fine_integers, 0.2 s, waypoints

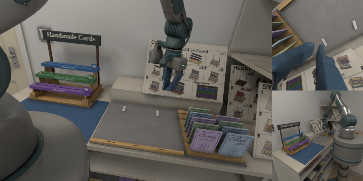R 341 -494 196, 5 -2 -100, 93 35 4, 11. Base. Camera -216 -193 478, 86 -25 -45, -24 -97 8
34145,-49389,19558,17555,25356,209,1100,0,0,0

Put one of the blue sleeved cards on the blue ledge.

31918,-51586,19197,19646,23873,219,1100,-1,-8,0
